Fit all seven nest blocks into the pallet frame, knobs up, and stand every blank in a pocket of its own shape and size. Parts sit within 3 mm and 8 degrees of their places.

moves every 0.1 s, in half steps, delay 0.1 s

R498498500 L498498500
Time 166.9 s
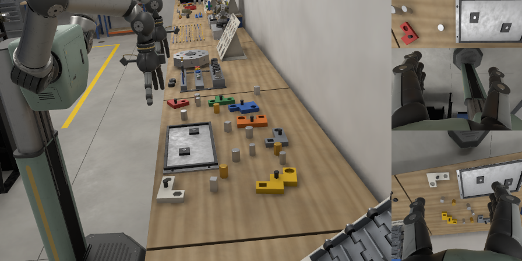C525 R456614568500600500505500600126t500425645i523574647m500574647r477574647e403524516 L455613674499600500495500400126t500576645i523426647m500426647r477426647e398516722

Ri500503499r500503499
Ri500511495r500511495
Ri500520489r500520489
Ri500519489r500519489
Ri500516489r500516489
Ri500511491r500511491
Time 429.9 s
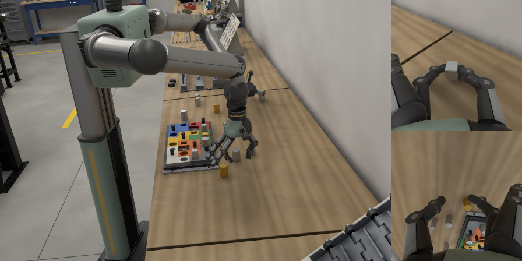C525 R524667538500600500403500474044t500468645i523600632m500530646r477602629e464567507 L574685734572543555559505420018t500509645i523397629m500474648r477398629e500593750

L500504500
L498504500
L498504498
L496504500
L496504500
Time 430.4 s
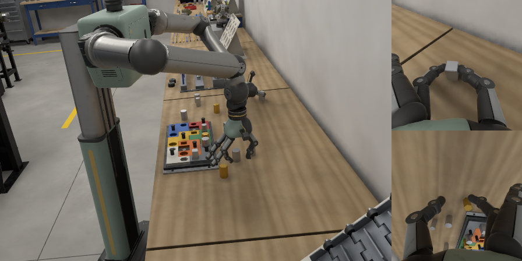C525 R524667538499600500403500474044t500468645i523600632m500530646r477602629e464567507 L574687734570545556559508420018t500509645i523397629m500474648r477398629e500595750

L498498500
hold
hold
hold
hold
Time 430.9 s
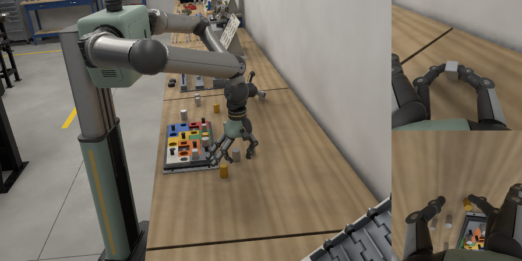C525 R524667538499600500403500474044t500468645i523600632m500530646r477602629e464567507 L574686734570545556559508420018t500509645i523397629m500474648r477398629e500595750

hold
Lt500490496m500515496
Lt500497499m500505499
Lt500501500m500499500
hold
Lt500501500
Lt500501500m500500499
Lt500503500m500497500
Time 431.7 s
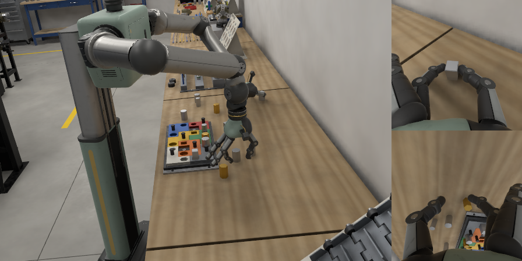C525 R524667538499600500403500474044t500468645i523600632m500530646r477602629e464567507 L574687734570545556559508420023t500512645i523397629m500471648r477398629e500595750

Lt500509499m500495499
Lt500516499m500494499
Lt500518500m500493499
Lt500516500m500492499
Lt500512500m500493499
Lm500496500
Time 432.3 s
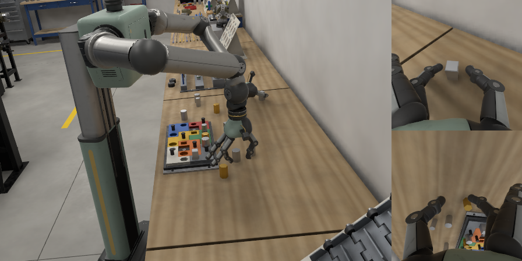C525 R524667538499600500403500474044t500468645i523600632m500530646r477602629e464567507 L574687734570545556559508420052t500531645i523397629m500462647r477398629e500595750

Lm500499500
Lm500502500
Lm500503500
L498498500500500502500m500503500
L498496500495500507500m500503500
L498494502489500513500m500503500
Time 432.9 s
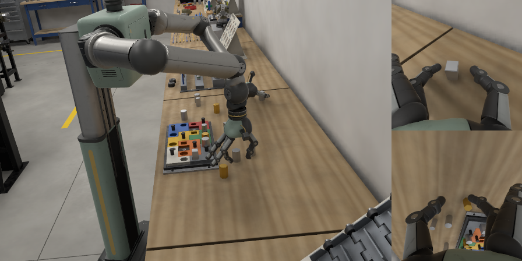C525 R524667538499600500403500474044t500468645i523600632m500530646r477602629e464567507 L574687734569546555559508420057t500536645i523397629m500462647r477398629e499594751

L498494504485500517500m500503500
L498494504484500522500
L498492504484500524500
L499492506482500524500
L499492506480500524500
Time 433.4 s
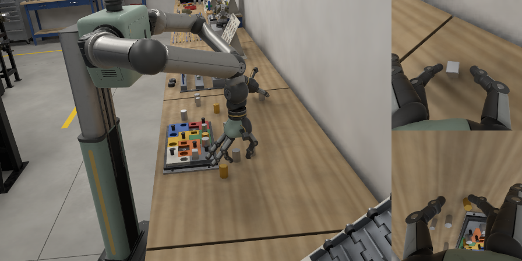C525 R524667539499600500403500474044t500468645i523600632m500530646r477602629e464567507 L574686735559565547557507418054t500536645i523397629m500465647r477398629e495592756

L499494506480500526500
L497494506478500528500
L499494506478500528500
L499494506478500528500
L501496506478500528500
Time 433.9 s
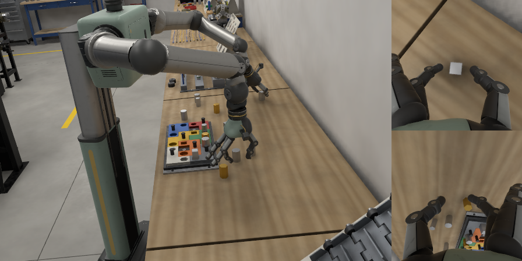C525 R524667539499600500403500474044t500468645i523600632m500530646r477602629e464567507 L573685737540586532556505417054t500536645i523397629m500465647r477398629e494588758

L500496504478500528500
L502496502480500526500
L502498502480500526500
L500498502480500524500
L500498502482500522500
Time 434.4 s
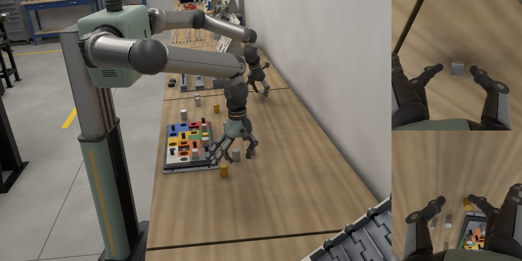C525 R524667539499600500403500474044t500468645i523600632m500530646r477602629e464567507 L573685737517598514555502417054t500536645i523397629m500465647r477398629e498587753

L500498502484500522500
L500498500486500519500
L500498500489500515500
L498498500493500509500
hold
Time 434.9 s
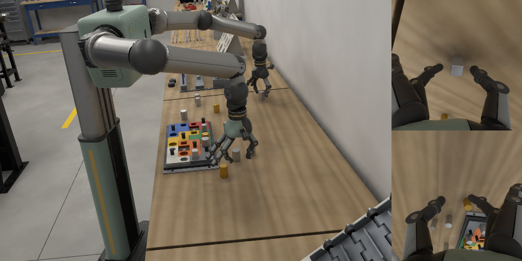C525 R524667539499600500403500474044t500468645i523600632m500530646r477602629e464567507 L574685737500600500555500416054t500536645i523397629m500465647r477398629e505588746

hold
hold
L498498498t500498500m500502500
Lt500495500m500505500
Lm500505500
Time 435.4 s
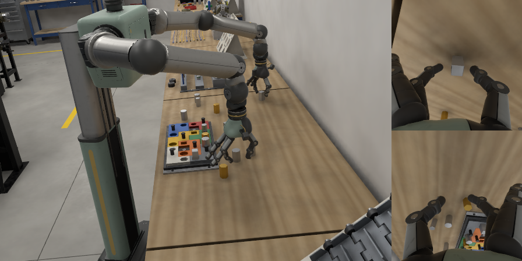C525 R524667539500600500403500474044t500468645i523600632m500530646r477602629e464567507 L574685737500600499555500416052t500535645i523397629m500466647r477398629e505588746

Lt500495500m500505500
Lt500495500m500505500
Lt500495500m500506500
Lt500495500m500506500
Lt500495500m500506500
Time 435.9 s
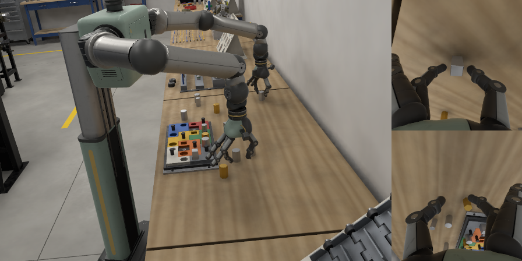C525 R524667539499600500403500474044t500468645i523600632m500530646r477602629e464567507 L574685737500600500555500416037t500528645i523397629m500474647r477398629e505588746

Lt500495500m500506500
Lt500495500m500506500
Lt500495500m500506500
Lt500495500m500506500
Lt500495500m500503500
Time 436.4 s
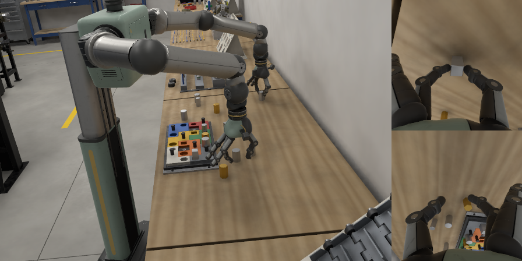C525 R524667539499600500403500474044t500468645i523600632m500530646r477602629e464567507 L574685737500600500555500416022t500522645i523397629m500482647r477398629e505588746

Lt500496499i500501501m500507498
Lt500490496i500505504m500517493r500505504
Lt500484493i500506505m500526487r500506505
Lt500483492i500506505m500528486r500506505
Lt500482492i500506505m500528486r500506505
Lt500483493i500506505r500507505
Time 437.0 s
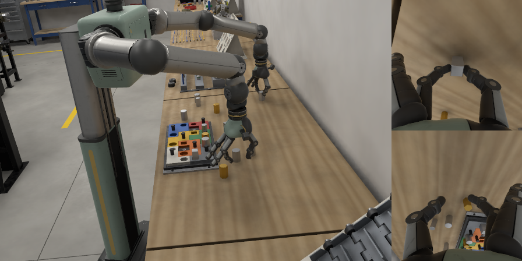C525 R524667539499600500403500474044t500468645i523600632m500530646r477602629e464567507 L574686737500600500555500416018t500519644i523403634m500484647r477404634e505588746

Li500507505r500507505
Li500507504r500507504
Li500506504r500507504
L498496500i500506504r500507504
L498492500i500506503r500507504
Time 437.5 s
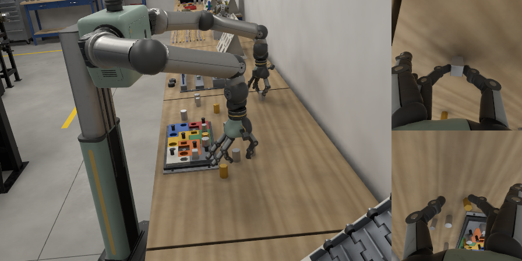C525 R524667539499600500403500474044t500468645i523600632m500530646r477602629e464567507 L574686737500600500555500416018t500519644i523413641m500484647r477414641e505588746

L496486498i500502501r500507503
L496482498i500501500
L494476497i500502501r500503501
L492470495e504476502
L487468489e501468506
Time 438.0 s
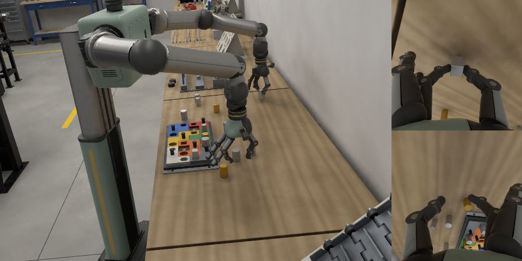C525 R524667539499600500403500474044t500468645i523600632m500530646r477602629e464567507 L573682737500600500555500416018t500519644i523418644m500484647r477422645e504584747

L480468482500502500500e497472510
L469476473e493478513
L463484465500504502500e491482511
L458486460500506500500e491486513
L456486454500508500500
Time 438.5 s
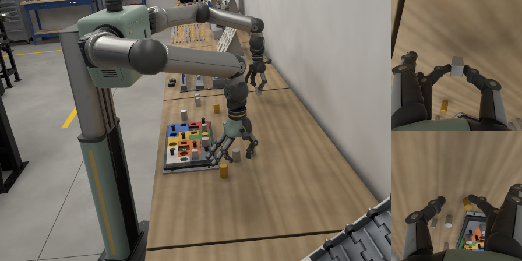C525 R524667539499600500403499474044t500468645i523600632m500530646r477602629e464567507 L566676730499600500553500415018t500519644i523419644m500484647r477422645e501578752

L453486450500508500500
L449490446500508502500e495494507
L451490446500508500500e498484504
L451488444500510500500
L449486446498510500500
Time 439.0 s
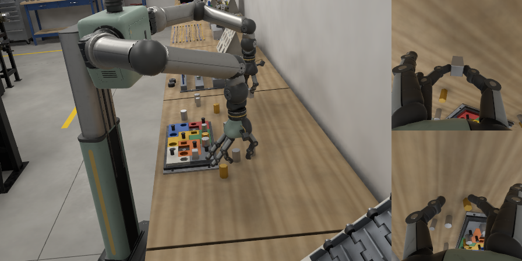C525 R524667538499600500403499474044t500468645i523600632m500530646r477602629e463568507 L554673716500600500546500411018t500519644i523419644m500484647r477422645e498575755

L450486452498508502500
L449484450500508502500
Re504502502 L449484446500508500500e509486491
L449484444500508500500e513478487
L451484444500510500500e517476484
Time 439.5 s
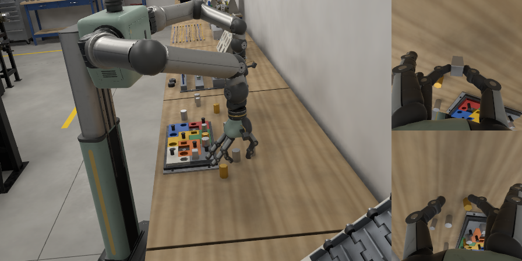C525 R524667539499600500403499474044t500468645i523600632m500530646r477602629e464568507 L541669702500600500539500408018t500519644i523419644m500484647r477422645e498572755

L451486446498510502500e518476480
L451484448498508502500
L447486448500508500500
L447488448500508500500e523486470
L449490444500508500500e529476463
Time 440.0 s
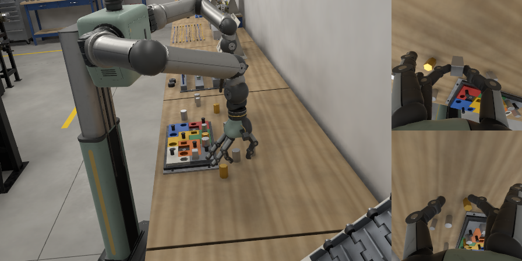C525 R524667538499600500403499474044t500468645i523600632m500530646r477602629e464568507 L528666687499600500531500405018t500519644i523419644m500484647r477422645e503568750

L451490446500508500500e530482457
L449492444500510502500
L449494444498510502500
L451494448498508500500
L451494450500508500500
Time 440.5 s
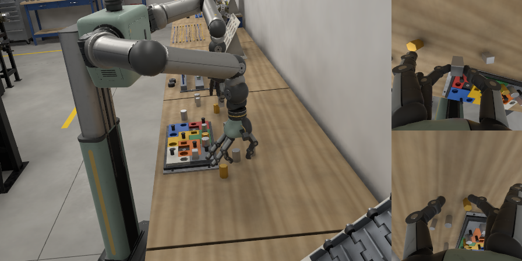C525 R524667538499600500403500474044t500468645i523600632m500530646r477602629e464568507 L514664672499600500523500403018t500519644i523419644m500484647r477422645e511565738

L447496450500508500500
L445498451500508500500e531494439
L443498449498510500500e528476425
L445498447498510500500e525474419
Re504496504 L445498447500508502500e525488417
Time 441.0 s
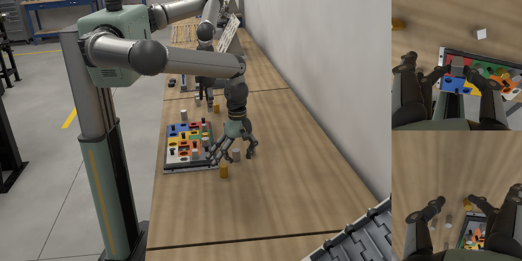C525 R524667538499600500403499474044t500468645i523600632m500530646r477602629e463568507 L501664658499600500515500401018t500519644i523419644m500484647r477422645e519561720

L449498448500508502500e521498420
L451500450500510500500
L454502456498508500500
L458508462498506500500
L467518469500506500500
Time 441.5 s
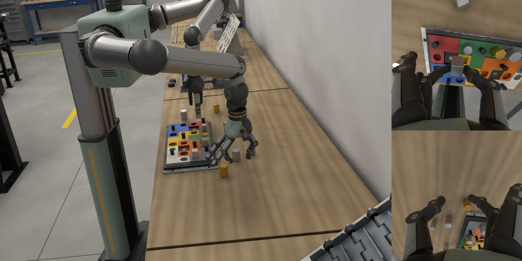C525 R524667538499600500403500474044t500468645i523600632m500530646r477602629e464567507 L488664644499600500507500400018t500519644i523419644m500484647r477422645e524562698

L478528480500504500500
L485534491
L494532497498502500500
L496528500
L496522502
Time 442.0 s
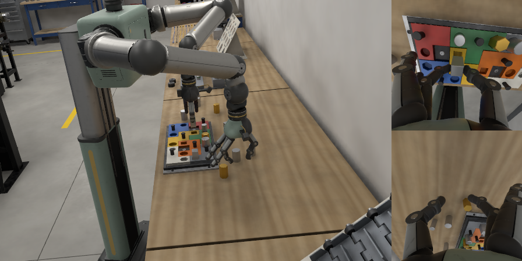C525 R524667538499600500403500474044t500468645i523600632m500530646r477602629e464567507 L484673640499600500504500400018t500519644i523419644m500484647r477422645e525570692

L498516502
L498510502
L496506502
hold
hold
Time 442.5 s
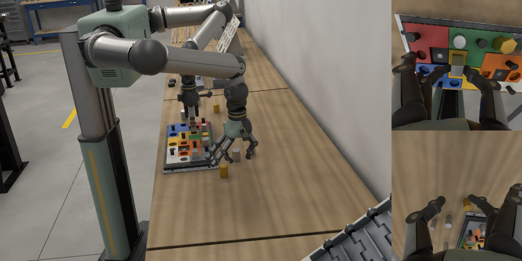C525 R524667538500600500403500474044t500468645i523600632m500530646r477602629e464567507 L483676640499600500504500400018t500519644i523419644m500484647r477422645e525572691

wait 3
L498500504
hold
L498498504
hold
hold
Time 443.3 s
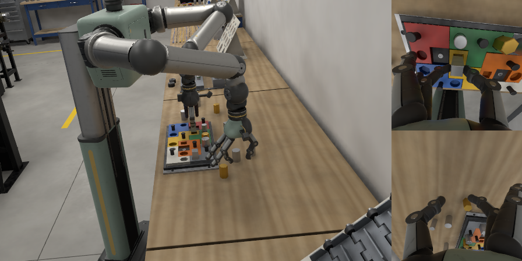C525 R524667538499600500403500474044t500468645i523600632m500530646r477602629e464567507 L483676640499600500504500400018t500519644i523419644m500484647r477422645e525572692

hold
L500500500502500500500
L502502498504500500500
L502504500
L500506502
L498508504
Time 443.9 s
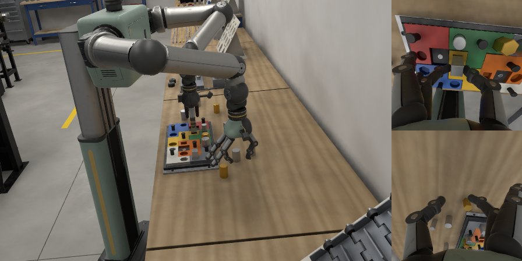C525 R524667538500600500403500474044t500468645i523600632m500530646r477602629e464567507 L484677640499600502504502400018t500519644i523419644m500484647r477422645e525573690

L498510504
L498510502
L498510502
L498498502
hold
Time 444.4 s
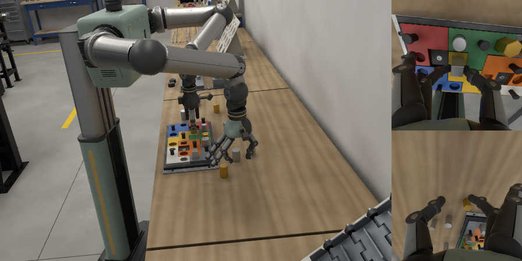C525 R524667538500600500403500474044t500468645i523600632m500530646r477602629e464567507 L484680640499600502504502400017t500519644i523419644m500484646r477422645e525575690

hold
L498498504
hold
hold
hold
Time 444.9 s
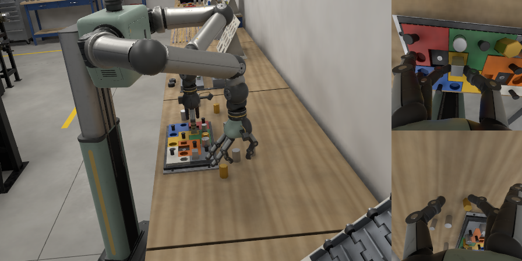C525 R524667538500600500403500474044t500468645i523600632m500530646r477602629e464567507 L484679640499600502504502400018t500519644i523419644m500484646r477422645e525574690

L496498502
hold
L496498500
hold
L498502502
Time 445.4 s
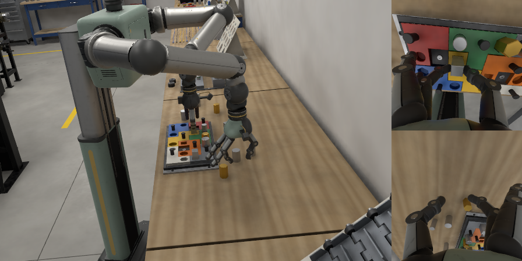C525 R524667538500600500403500474044t500468645i523600632m500530646r477602629e464567507 L484679640499600502504502400018t500519644i523419644m500484646r477422645e525574690

L498506502
L498506502
L498506502
L498506502
L498508502
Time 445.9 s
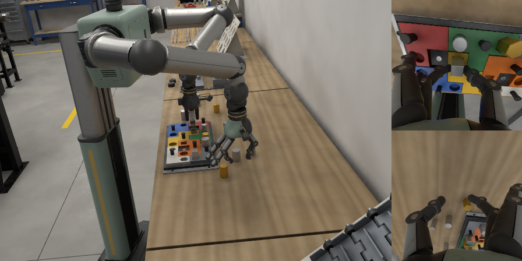C525 R524667538499600500403500474044t500468645i523600632m500530646r477602629e464567507 L483681640499600502504502400018t500519644i523419644m500484646r477422645e525576690

L498506502
L498506502
hold
L498498502
hold
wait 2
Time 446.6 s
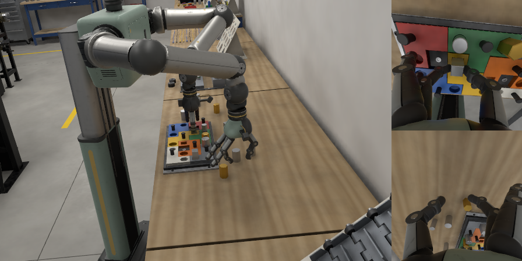C525 R524667538499600500403500474044t500468645i523600632m500530646r477602629e464567507 L484682640499600502504502400018t500519644i523420644m500484646r477422645e525577689

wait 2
Lt500485494i500501500m500525488
Lt500493498m500512496
Lt500501500i500499500m500500501
Li500499500m500499500
hold
Lt500501500m500500499
Lt500502500m500499500
Lt500506500i500496498m500494500r500495498
Lt500510500i500489493m500489500r500487493
Li500488492r500486492
Lt500505500i500488492r500487491
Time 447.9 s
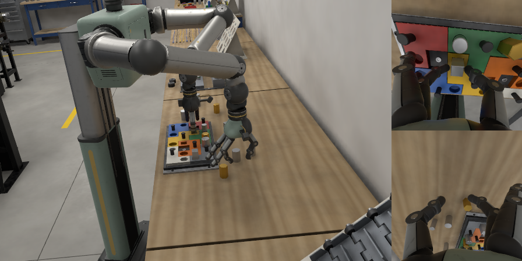C525 R524667538499600500403500474044t500468645i523600632m500530646r477602629e464567507 L484682640499600502504502400036t500528645i523412640m500474647r477414641e525577689

Li500488491m500498500r500489492
hold
Li500495495r500495497
Lr500496498
L498492502r500497498
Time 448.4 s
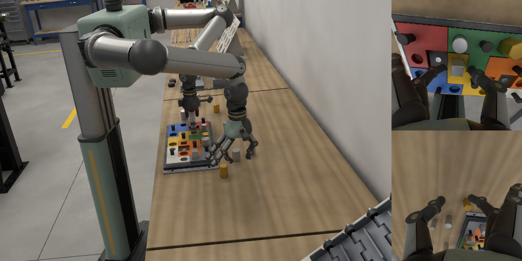C525 R524667538500600500403500474044t500468645i523600632m500530646r477602629e464567507 L484682640499600502504502400042t500531645i523399630m500471647r477400631e525577689

L498484502
L500464502500498500500i500499500
L504444502500494500500r500499499
L525444508500488500500
L554458515500482500500
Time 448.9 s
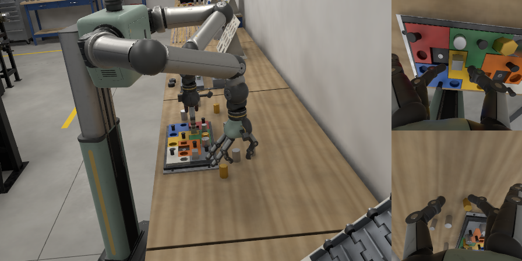C525 R524667538499600500403500474044t500468645i523600632m500530646r477602629e464567507 L485673640499600501507502400042t500531645i523397629m500471647r477398630e524569693

L574476520500478500500
L584490523500476498500
L588498522500476498500
L586502522500476498500e492494549
L578508521500476500500e493500537
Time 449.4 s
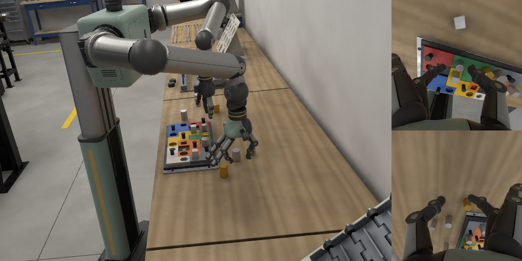C525 R524667538499600500403500474044t500468645i523600632m500530646r477602629e464567507 L506669645499600501528501404042t500531645i523398629m500471647r477399630e523565709

L574518518498476498500e494510527
L553536513498476498500r500498498
L527552508500478498500
L506548503500486498500
L500532502
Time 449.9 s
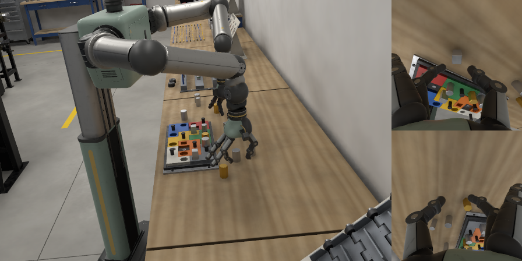C525 R524667538500600500403500474044t500468645i523600632m500530646r477602629e463567507 L521678648499600501548501412042t500531645i523398629m500471647r477399631e522572712

L498514502
hold
L496500502500500500500
hold
hold
L498500502
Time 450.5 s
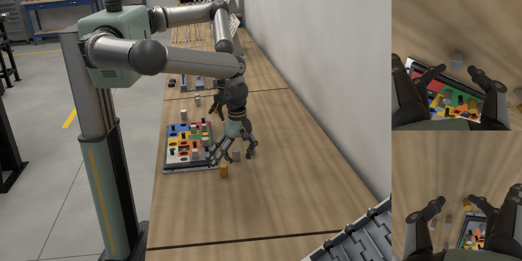C525 R524667538500600500403500474044t500468645i523600632m500530646r477602629e463567507 L521681649500600500549500413042t500531645i523398629m500471647r477399631e522573712

L498504504
L498510504498500500500
L498516504
L500516504500500500500
L500512502
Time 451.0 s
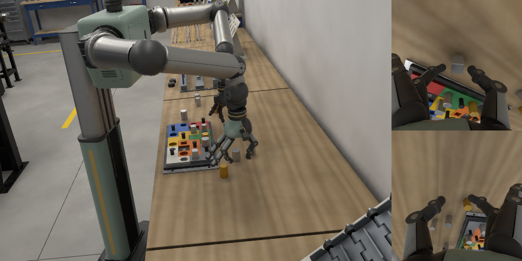C525 R524667538499600500403500474044t500468645i523600632m500530646r477602629e463567507 L521684649499600500549500413042t500531645i523398629m500471647r477399631e522575713

L500508500
hold
L498500502
hold
hold
Lt500499500m500501500r500498498
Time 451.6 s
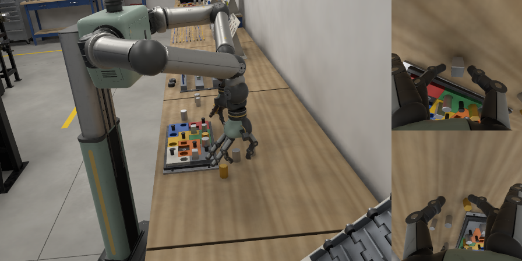C525 R524667538499600500403500474044t500468645i523600632m500530646r477602629e463567507 L521686649499600500549500413042t500531645i523398629m500471647r477399631e522576713

Lt500496500m500505500
Lt500495500
Lt500495500m500505500r500498498
Lt500495500m500505500
Lt500495500m500505500
Lt500495500m500505500
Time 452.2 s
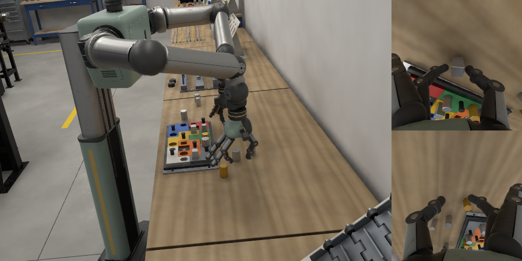C525 R524667538499600500403500474044t500468645i523600632m500530646r477602629e463567507 L521686649499600500549500413030t500525645i523398629m500478647r477400631e522576713

Lt500495500m500505500
Lt500495500m500505500
Lt500501500m500506500
Lt500496499m500508497r500498498
Lt500488496i500503503m500518492r500501501
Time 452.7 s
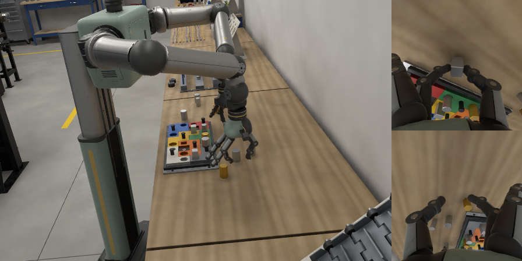C525 R524667538499600500403500474044t500468645i523600632m500530646r477602629e463567507 L521686649499600500549500413021t500522645i523398629m500483647r477400632e522576713

Lt500481492i500507506m500525487r500504503
Lt500481492i500508506r500506505
Lt500480492i500507506m500525488r500507505
Li500506505r500507505
Lt500481493i500507504
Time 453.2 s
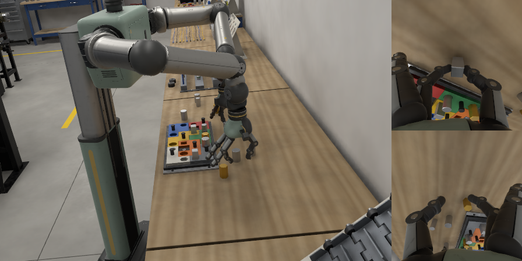C525 R524667538499600500403500474044t500468645i523600632m500530646r477602629e463567507 L521686649499600500549500413018t500520645i523406636m500484646r477407637e522576713

Li500505503r500506504
L498496500
L498494500
L496488502
L496484502
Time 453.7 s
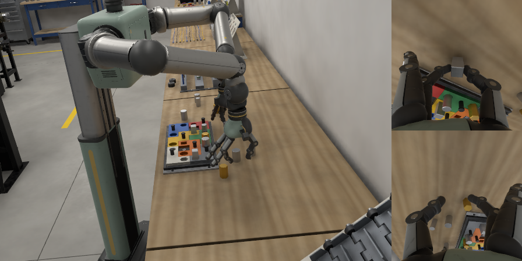C525 R524667538499600500403500474044t500468645i523600632m500530646r477602629e463567507 L521685649499600500549500413018t500520645i523416643m500484646r477414642e522575713

L498476502
L498470500500498500500
L496462500500492500500
L494456501500486500500
L496450500500482500500
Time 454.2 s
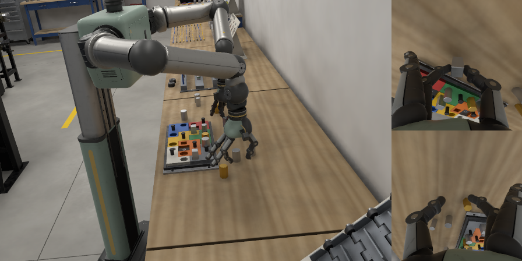C525 R524667538499600500403500474044t500468645i523600632m500530646r477602629e463567507 L521677649500600500552500415018t500520645i523416643m500484646r477414642e522571715

L498446500500478500500e496468504
L487450491500476500500e499470494
L468462481500476500500
L458478474500476500500
L453490470500476500500e506482457
